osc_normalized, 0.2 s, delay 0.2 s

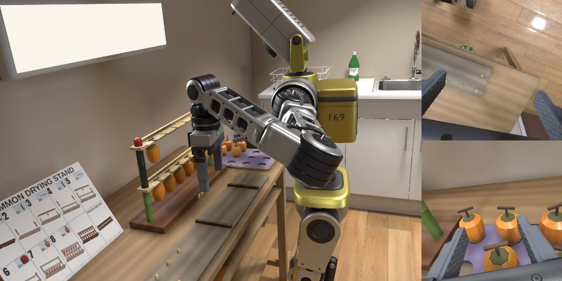R 408 -575 895, 96 17 -24, 17 -99 0, 62. L 220 400 1132, 0 0 -100, 0 100 0, 110. Base. Camera -46 1175 1489, 30 -90 -31, -95 -29 -9

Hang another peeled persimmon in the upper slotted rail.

[0.000, 0.001, -0.075, 0.001, 0.001, 0.004, -0.07, 0.000, 0.000, 0.000, 0.000, 0.000, 0.000, -1.00, 0.000, 0.000, 0.000]
